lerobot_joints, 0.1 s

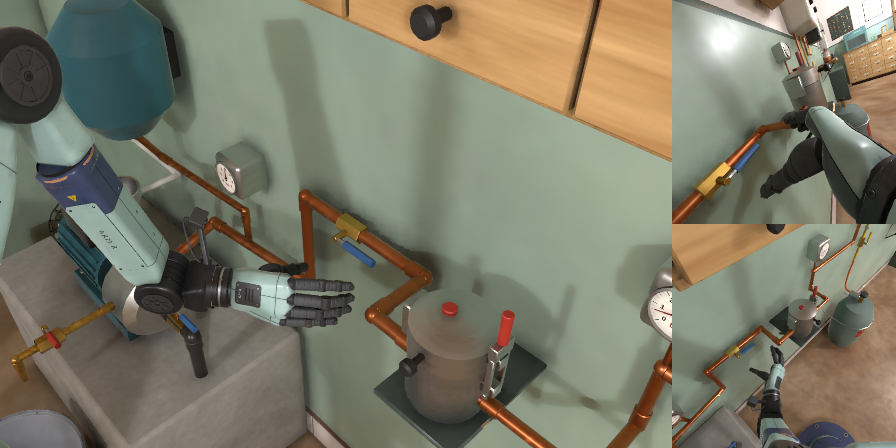R joints 13 49 -15 119 71 -70 54, 382 -397 847, 52 -78 -34, -72 -62 32, 96, tips 16 -13 123, 21 105 124, 4 106 125, -12 106 122, -29 105 102. Camera -339 -462 1572, 76 5 -65, 4 -100 -2
{"j1.pos": 12.7, "j2.pos": 48.6, "j3.pos": -15.5, "j4.pos": 119.3, "j5.pos": 70.9, "j6.pos": -69.8, "j7.pos": 54.0, "grip.pos": 100, "thumb_x.pos": 16.0, "thumb_y.pos": -12.7, "thumb_z.pos": 122.9, "index_x.pos": 20.9, "index_y.pos": 105.3, "index_z.pos": 124.3, "middle_x.pos": 4.0, "middle_y.pos": 106.0, "middle_z.pos": 125.3, "ring_x.pos": -12.4, "ring_y.pos": 106.4, "ring_z.pos": 121.8, "little_x.pos": -28.5, "little_y.pos": 104.5, "little_z.pos": 102.0}

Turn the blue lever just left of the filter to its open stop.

{"j1.pos": 11.4, "j2.pos": 42.4, "j3.pos": -14.3, "j4.pos": 124.9, "j5.pos": 72.0, "j6.pos": -68.1, "j7.pos": 52.4, "grip.pos": 100, "thumb_x.pos": 14.8, "thumb_y.pos": -12.7, "thumb_z.pos": 123.0, "index_x.pos": 20.9, "index_y.pos": 105.6, "index_z.pos": 124.3, "middle_x.pos": 4.1, "middle_y.pos": 106.3, "middle_z.pos": 125.3, "ring_x.pos": -12.3, "ring_y.pos": 106.8, "ring_z.pos": 121.7, "little_x.pos": -28.5, "little_y.pos": 105.0, "little_z.pos": 102.6}
